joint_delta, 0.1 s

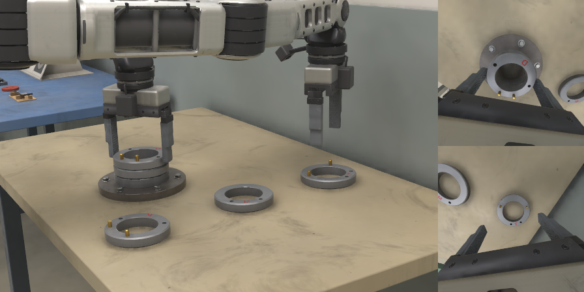R joints 85 19 -85 41 -96 89 -96, 611 -205 97, 0 1 -100, 88 48 0, 110. L joints 86 18 -98 107 -96 83 -61, 355 9 65, -1 0 -100, 49 -87 -1, 99. Torso joints 434. Base. Camera -257 -1039 420, 58 77 -28, 79 -61 -4

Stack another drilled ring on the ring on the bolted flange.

R500500500499500500499500 L499500500499500500499511
